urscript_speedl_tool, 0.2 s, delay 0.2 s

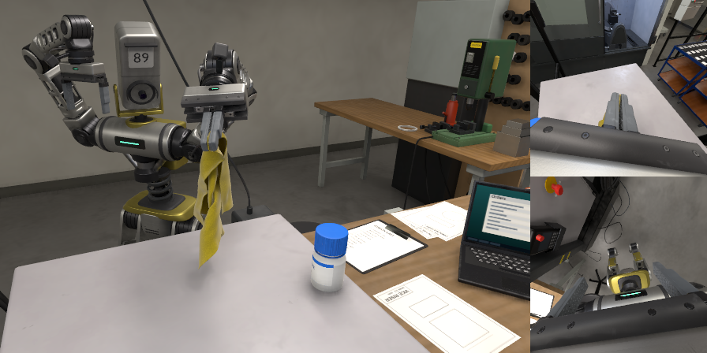R -490 244 1095, 0 100 0, -94 0 33, 110. L -87 191 620, -2 48 -88, -99 10 8, 2. Camera 473, 1 37 93, 100 -2 0

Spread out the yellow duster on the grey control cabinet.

speedl(in_tool([0.000, 0.000, 0.000, 0.00, 0.00, 0.00]), a=5) # right
rq_move(0) # right
speedl(in_tool([0.030, -0.005, -0.011, 0.02, 0.03, 0.01]), a=5) # left
rq_move(255) # left
